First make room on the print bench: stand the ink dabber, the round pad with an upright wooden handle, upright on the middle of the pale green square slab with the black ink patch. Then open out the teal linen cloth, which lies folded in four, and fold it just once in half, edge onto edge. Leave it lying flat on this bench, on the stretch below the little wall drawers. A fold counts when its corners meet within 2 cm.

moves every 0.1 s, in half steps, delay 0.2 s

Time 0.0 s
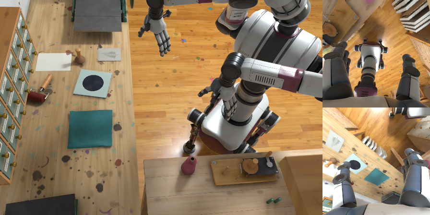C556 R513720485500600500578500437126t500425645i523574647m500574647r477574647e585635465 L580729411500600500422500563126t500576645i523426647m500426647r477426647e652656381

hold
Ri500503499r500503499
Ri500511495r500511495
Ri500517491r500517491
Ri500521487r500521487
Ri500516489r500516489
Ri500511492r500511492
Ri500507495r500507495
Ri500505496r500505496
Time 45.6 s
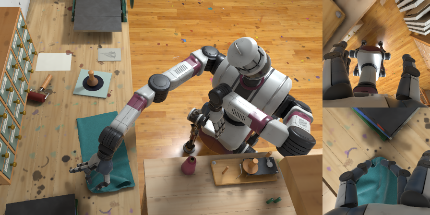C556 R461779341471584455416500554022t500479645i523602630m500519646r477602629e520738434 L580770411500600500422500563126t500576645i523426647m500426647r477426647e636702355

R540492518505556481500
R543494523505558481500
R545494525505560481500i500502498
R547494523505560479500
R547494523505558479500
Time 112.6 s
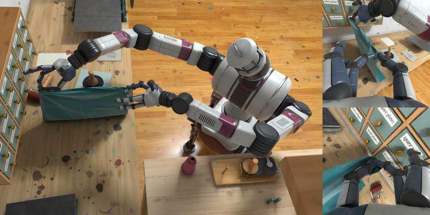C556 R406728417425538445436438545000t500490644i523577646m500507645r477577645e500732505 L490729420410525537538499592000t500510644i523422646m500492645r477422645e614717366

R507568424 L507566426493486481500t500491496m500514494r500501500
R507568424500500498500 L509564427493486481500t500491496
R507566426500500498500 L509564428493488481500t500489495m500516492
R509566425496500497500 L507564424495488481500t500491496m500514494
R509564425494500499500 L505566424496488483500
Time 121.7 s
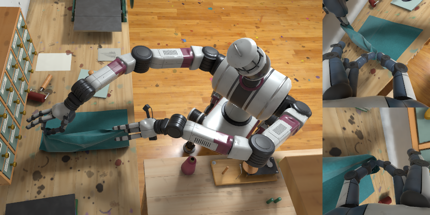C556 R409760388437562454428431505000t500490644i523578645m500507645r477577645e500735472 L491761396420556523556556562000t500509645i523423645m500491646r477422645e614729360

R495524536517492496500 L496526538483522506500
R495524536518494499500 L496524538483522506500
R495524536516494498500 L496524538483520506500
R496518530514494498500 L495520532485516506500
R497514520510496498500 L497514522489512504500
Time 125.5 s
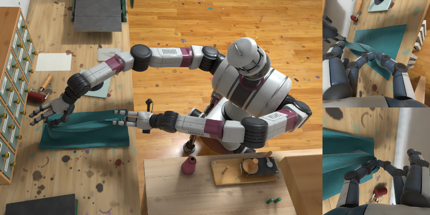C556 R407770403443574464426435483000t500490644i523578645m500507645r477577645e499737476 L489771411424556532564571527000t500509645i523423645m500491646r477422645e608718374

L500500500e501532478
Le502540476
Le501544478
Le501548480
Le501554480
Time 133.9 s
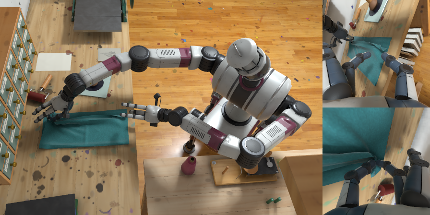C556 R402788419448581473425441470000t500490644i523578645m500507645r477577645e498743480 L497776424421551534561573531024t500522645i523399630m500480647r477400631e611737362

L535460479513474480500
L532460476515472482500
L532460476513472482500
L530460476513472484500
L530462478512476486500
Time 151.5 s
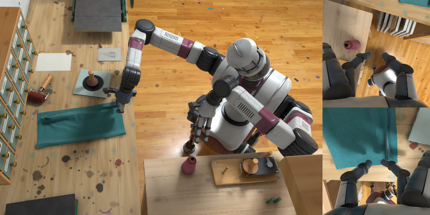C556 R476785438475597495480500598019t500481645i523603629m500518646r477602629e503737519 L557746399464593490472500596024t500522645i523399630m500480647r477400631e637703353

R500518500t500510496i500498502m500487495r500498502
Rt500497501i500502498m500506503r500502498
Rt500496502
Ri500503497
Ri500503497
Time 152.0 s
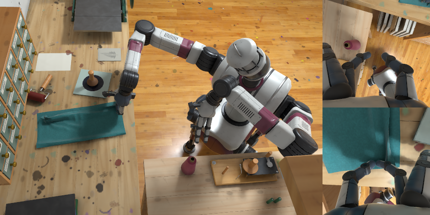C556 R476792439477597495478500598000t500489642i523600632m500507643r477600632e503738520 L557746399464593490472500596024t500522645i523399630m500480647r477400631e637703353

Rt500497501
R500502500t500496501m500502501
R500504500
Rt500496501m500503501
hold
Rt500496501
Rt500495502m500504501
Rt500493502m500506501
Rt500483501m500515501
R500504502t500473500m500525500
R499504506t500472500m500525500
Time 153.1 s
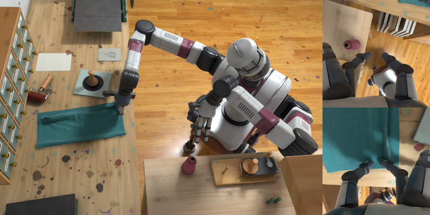C556 R476792439476597495478500598012t500485644i523600631m500514646r477601631e503738520 L557746399464593490472500596024t500522645i523399630m500480647r477400631e637703353

R499504506t500476499m500521499
R497504506t500483499m500515499
R497504506t500500499i500502498m500498500r500502499
R499502508t500519498i500499500m500476496r500499501
R499502506t500531495i500496503m500462491r500495504
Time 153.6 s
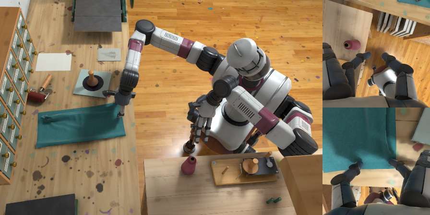C556 R475792440476597495478500598065t500456644i523600631m500539645r477601631e503738521 L557746399464593490472500596024t500522645i523399630m500480647r477400631e637703353

R499502506t500529494i500494504m500465489r500494505
R497500506t500521495i500495504m500479493r500494505
R499500506t500510499i500497502m500495501r500494505
R499500506t500503502i500499501m500504506r500493505
R499500506t500500503m500506506 L500500500
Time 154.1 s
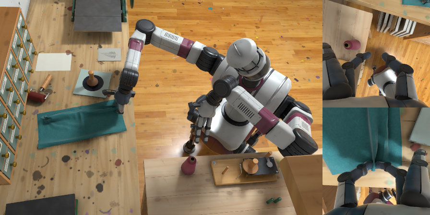C556 R475792441477597495478500598001t500484640i523591639m500502636r477596635e503739523 L557746399464593490472500596024t500522645i523399630m500480647r477400631e637703353

R497500506i500498501m500505504
Rt500499502i500500499m500504503r500498501
R500500502i500502499m500503502
Rt500499501i500501499m500503501r500501499
Ri500501499m500502501r500502498
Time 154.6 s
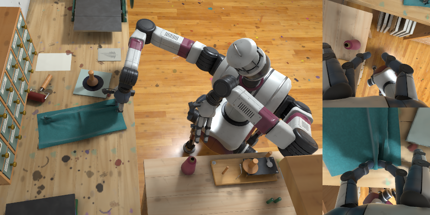C556 R475792443477597495478500598006t500485643i523588640m500509644r477589640e504739524 L557745399464593490472500596024t500522645i523399630m500480647r477400631e637703354

Rt500499501i500503498m500502501r500504497
Ri500505497m500502501r500505497
Rt500497501i500505496m500504501r500505496
Rt500491501i500506495m500511501r500507495
Rt500485501m500516501r500508493
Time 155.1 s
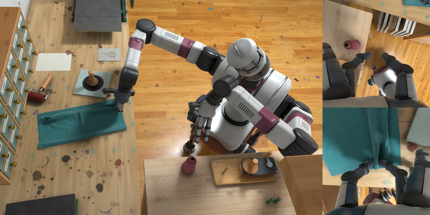C556 R475792443477597495478500598009t500485644i523593637m500511645r477592637e504739524 L557745399464593490472500596024t500522645i523399630m500480647r477400631e637703354

Rt500485501m500516501r500508494
Rt500486501m500514501
Rt500489501m500511501
Rt500491500m500509501
Rm500508501
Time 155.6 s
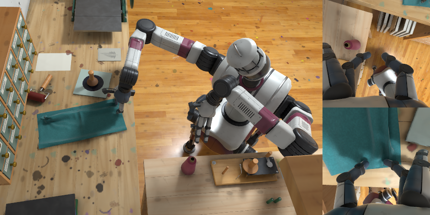C556 R475792443477597495478500598037t500472645i523595636m500526646r477602629e504739524 L557745399464593490472500596024t500522645i523399630m500480647r477400631e637703353

hold
Rt500501500i500508493m500499500r500499501
Rt500512498i500505496m500483496r500496503
Rt500521495i500501499m500471491r500494505
Rt500523493i500496503m500468488r500494505
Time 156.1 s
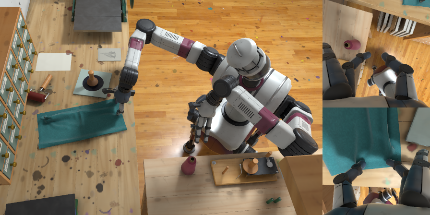C556 R475792443476597495478500598047t500466644i523596635m500531646r477603629e504739524 L557745399464593490472500596024t500522645i523399630m500480647r477400631e637703353

Rt500516496i500494505m500483494r500494505
Rt500507500i500495503m500498502r500494505
Rt500501502i500497502m500505505r500493505
Rt500499502i500497502m500506505r500493505
Rt500498503i500496503m500505504r500496503
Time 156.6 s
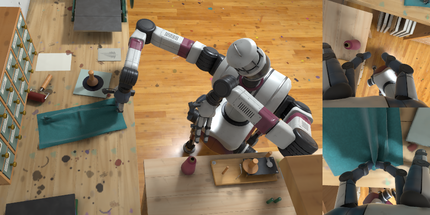C556 R475792443477597495478500598001t500486641i523591639m500504639r477595636e504739524 L557745399464593490472500596024t500522645i523399630m500480647r477400631e637703354

Ri500499501m500504503
Ri500503498m500503502r500503498
Ri500507495r500506496
Ri500508494r500507495
Ri500507495r500506495
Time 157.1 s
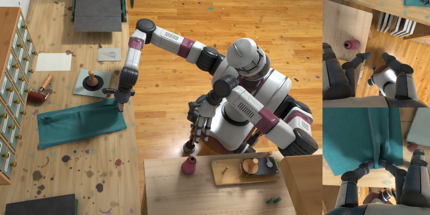C556 R475792443477597495478500598008t500485644i523590640m500511645r477590639e504739524 L557745399464593490472500596024t500522645i523399630m500480647r477400631e637703354

Ri500504497m500502501
R500498500t500496501i500504497m500505501r500504497
R500494500t500492501i500505496m500510501r500508493
R500492500t500491501m500511501r500507494
R500486500i500504496r500507494
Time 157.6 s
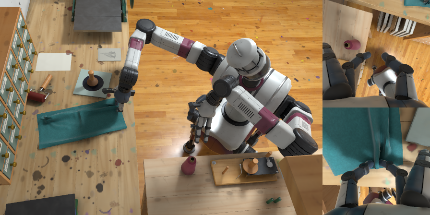C556 R475792443477597495478500598012t500484644i523597634m500514646r477595636e504739524 L557746399464593490472500596024t500522645i523399630m500480647r477400631e637703353

R500476500i500503497r500504496
R497472508500500498500i500503497r500504496
R496476526501500494500t500499500i500503498
R494484542503500492500
R493492547503500490500i500503497
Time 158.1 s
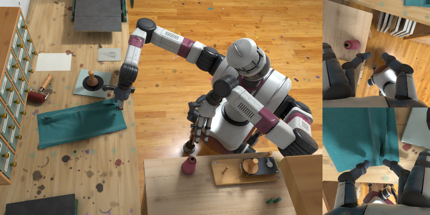C556 R475786444478597495478500598029t500476645i523599632m500523646r477601630e504738524 L557745399464593490472500596024t500522645i523399630m500480647r477400631e637703354

R494496540503500490500
R495500523
R499500506
hold
hold
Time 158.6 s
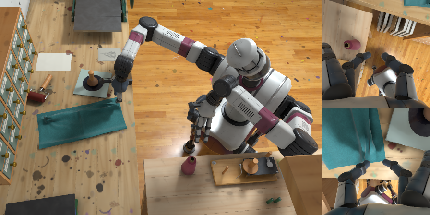C556 R473785453484599497478500598030t500476645i523602629m500523646r477603629e506740530 L557745399464593490472500596024t500522645i523399630m500480647r477400631e638703353

R496514501500496500500t500501500m500498500
R493530503500494500500t500506499i500497502m500492498r500497503
R493536503500492500500t500503499i500500501m500496499r500500501
R494530501500492500500t500499500m500501500
R496516501i500502499m500504501r500501499
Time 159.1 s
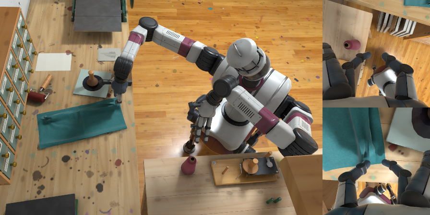C556 R473789453484599497475499597023t500478645i523601630m500519646r477602630e507741530 L557745399464593490472500596024t500522645i523399630m500480647r477400631e637703354

R500506502t500498501
Rr500502498
hold
Rt500499500
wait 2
R500502500
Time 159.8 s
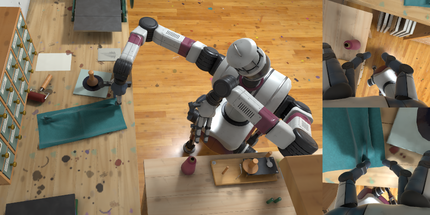C556 R472792454484599496472499596027t500477644i523603629m500522646r477601631e507742531 L557745399464593490472500596024t500522645i523399630m500480647r477400631e637703353

Rt500498501
hold
hold
R500504498t500498501
R501504496
hold
R498506498t500497501
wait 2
R500506500
Rt500502501m500496501r500502498
R497504504t500504500m500491500
R497504508t500504500m500495500
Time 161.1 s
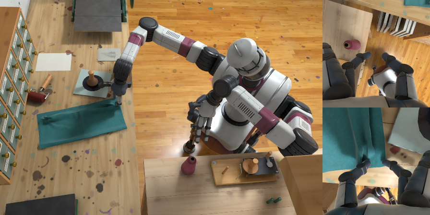C556 R472792453484599496472500596027t500477645i523603629m500522646r477601631e507742531 L557745399464593490472500596024t500522645i523399630m500480647r477400631e637703353

R497504510t500505500m500494500
R497504510t500505500
R497504508t500505500
R497504508t500504499m500493498r500502498
R497504508t500512495i500497503m500480491r500499500
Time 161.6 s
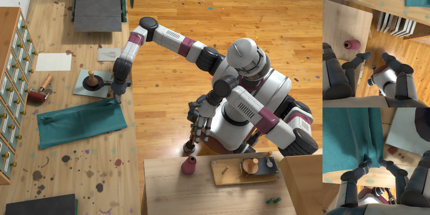C556 R472791455484599496472500596013t500483645i523603629m500513647r477600631e507742532 L557745399464593490472500596024t500522645i523399630m500480647r477400631e637703353

R499504508t500519491i500494505m500471484r500496503
Rt500515493i500492506m500480489r500494504
R500502502t500510496i500494505m500488494r500495504
Rt500506498i500494505m500492497r500497502
Rt500504499i500493505m500496499
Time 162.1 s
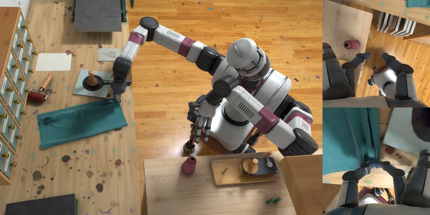C556 R471792456484599496472499596000t500488643i523596635m500504644r477591638e508743533 L557745399464593490472500596024t500522645i523399630m500480647r477400631e637703353

Rt500502500i500495503m500499500
Rt500501500i500499500m500500501
Ri500500499m500501501r500501499
Rt500500501r500502498
Ri500502498m500501501r500503498
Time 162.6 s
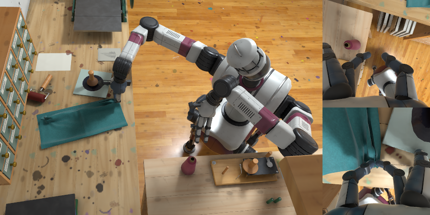C556 R471792456484599496472499596001t500487644i523590639m500506645r477590639e508743533 L557745399464593490472500596024t500522645i523399630m500480647r477400631e637703354

Ri500505497r500504497
Ri500506496r500505497
Ri500505497r500504497
Ri500505496m500507500r500505496
Ri500509493m500506499r500506495
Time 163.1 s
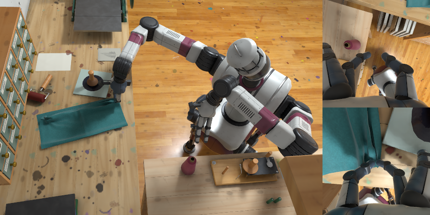C556 R471792456484599496472500596002t500488644i523594636m500507646r477595635e508743533 L557745399464593490472500596024t500522645i523399630m500480647r477400631e637703353

Rm500506499r500507494
Rm500508500
Rm500509501
Rm500509501
Ri500501499m500510501r500501499
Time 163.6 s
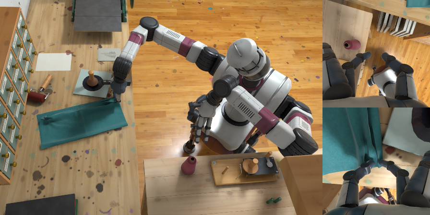C556 R471792456484599496472500596010t500488644i523604628m500516645r477603629e508743533 L557745399464593490472500596024t500522645i523399630m500480647r477400631e637703353

Rm500509500
Rm500507500
hold
hold
hold
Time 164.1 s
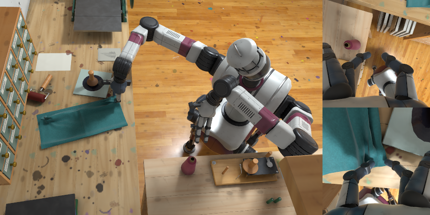C556 R471792456484599496472500596022t500488644i523604628m500528646r477604628e508743533 L557745399464593490472500596024t500522645i523399630m500480647r477400631e637703353

R498480500
R497458495
R491452466503496505500
R483464437504492511500
R480482430504490511500
R487496462
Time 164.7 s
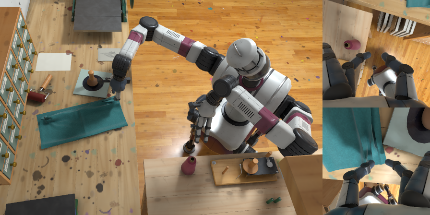C556 R470785454483598496471499596024t500487645i523604628m500529646r477604628e506740530 L557745399464593490472500596024t500522645i523399630m500480647r477400631e638703353

hold
R502500502500500500500
hold
R500500500
hold
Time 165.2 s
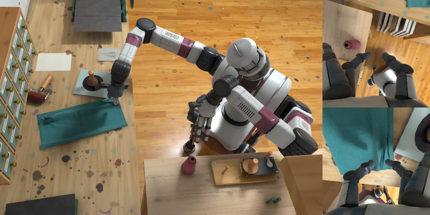C556 R468783445479598498467495594024t500487645i523604628m500529646r477604628e503736521 L557745399464593490472500596024t500522645i523399630m500480647r477400631e638703354

R500500500
R500504500
hold
hold
hold
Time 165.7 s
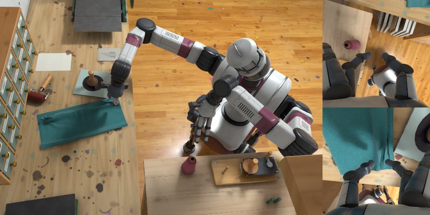C556 R468783445479598498467495594024t500487645i523604628m500529646r477604628e503736521 L557745399464593490472500596024t500522645i523399630m500480647r477400631e637703354

R500502500
R500504500
hold
hold
hold
R500502500
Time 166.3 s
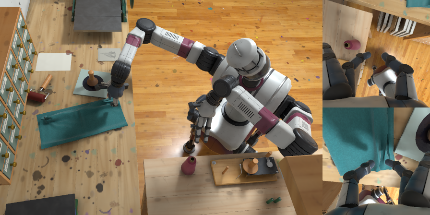C556 R468784445479598498467495594024t500487645i523604628m500529646r477604628e503736522 L557745399464593490472500596024t500522645i523399630m500480647r477400631e637703354

hold
R500502500
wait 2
R500502500
hold
R500502500
hold
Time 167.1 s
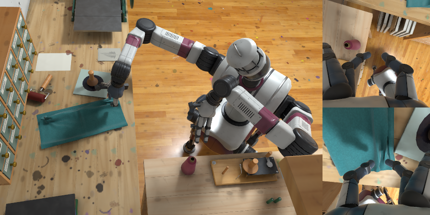C556 R468784445479598498467495594024t500487645i523604628m500529646r477604628e503737522 L557745399464593490472500596024t500522645i523399630m500480647r477400631e637703354

hold
R500502500
hold
R500502500
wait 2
R495500479502498502500
R489500454503494507500
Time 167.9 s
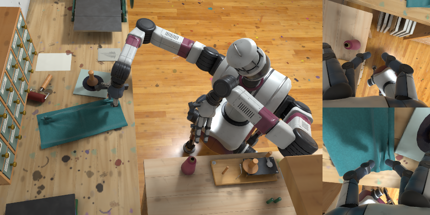C556 R468785445479598498467495594024t500487645i523604628m500529646r477604628e503737522 L557745399464593490472500596024t500522645i523399630m500480647r477400631e637703354

R480500428504490511500
R474500415506488513500
R475498409506488513500
R476498414506490513500
R482502433504492511500
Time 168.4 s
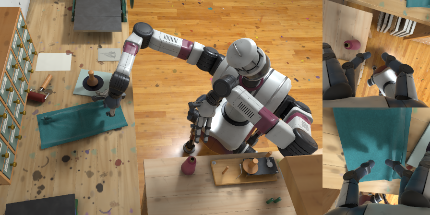C556 R463785429472596500461488591024t500487645i523604628m500529646r477604628e500733509 L557745399464593490472500596024t500522645i523399630m500480647r477400631e637703354

R487506454503492508500
R492514473
R496520485
R497526495500500502500
R498524498
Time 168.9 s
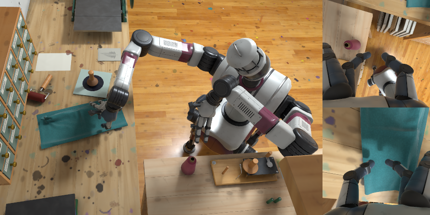C556 R460786416466594501457483588024t500487645i523604628m500529646r477604628e499730492 L557745399464593490472500596024t500522645i523399630m500480647r477400631e637703354

R500516500
hold
hold
hold
R500502500
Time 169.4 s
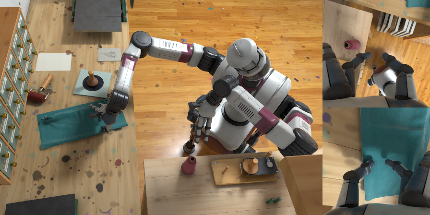C556 R459791415465594501457482588024t500487645i523604628m500529646r477604628e499731492 L557745399464593490472500596024t500522645i523399630m500480647r477400631e637703353

hold
R500502500
hold
hold
R500502500
hold
R500502500
hold
hold
R500502500
R500504500
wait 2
R499502482
R498502461
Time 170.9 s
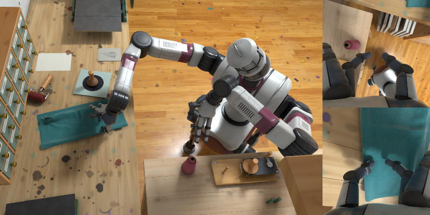C556 R459791415465594501457483588023t500488644i523604628m500529646r477604628e499732492 L557745399464593490472500596024t500522645i523399630m500480647r477400631e637703353

R495502449
R495502449
R496502447
R496502445
R496502447
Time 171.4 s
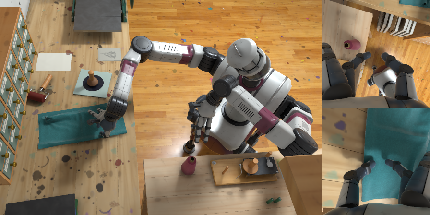C556 R459791406465594501457483588022t500489644i523604628m500529646r477604628e499731482 L557745399464593490472500596024t500522645i523399630m500480647r477400631e637703354

R496502447
R496502447
R496502447
R496502447
R494502447
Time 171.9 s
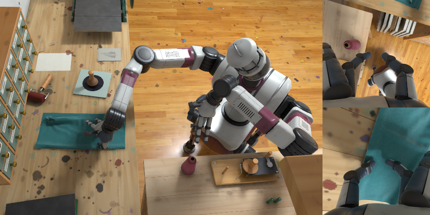C556 R458791392465594502457482588022t500490644i523604628m500529646r477604628e502732467 L557745399464593490472500596024t500522645i523399630m500480647r477400631e637703354

R494502447
R495502449
R497502455
R497502467
R497502481
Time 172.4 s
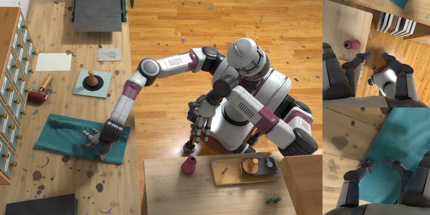C556 R457791378466594502457483588022t500490644i523604628m500529646r477604628e509734450 L557745399464593490472500596024t500522645i523399630m500480647r477400631e637703354

hold
hold
hold
R502474502
R505452505500502500500
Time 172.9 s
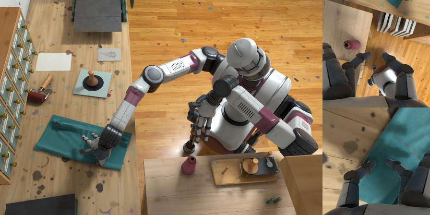C556 R456791374465594501457483588021t500490644i523604628m500529646r477604628e513736444 L557745399464593490472500596024t500522645i523399630m500480647r477400631e637703354

R519452511496512497500
R534472519495524493500
R543490527496532489500
R550500530496534489500
R554502532494536489500
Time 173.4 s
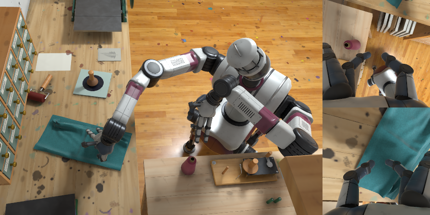C556 R461783377468595503467486593024t500488644i523604628m500529646r477604628e511730448 L557745399464593490472500596024t500522645i523399630m500480647r477400631e637703354

R556502534494538489500
R556504533494538487500e482502538
R554502532496536487500
R552502532496534487500
R548502529496532489500
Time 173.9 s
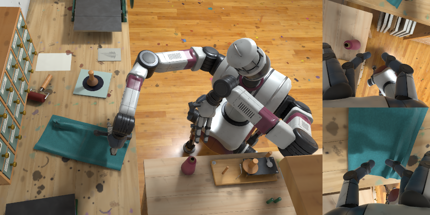C556 R476783385478597506498494600024t500488644i523604628m500529646r477604628e506728458 L557745399464593490472500596024t500522645i523399630m500480647r477400631e638703353

R537502522495526491500
R526502514497518493500
R513502508
hold
R500500500500500498500
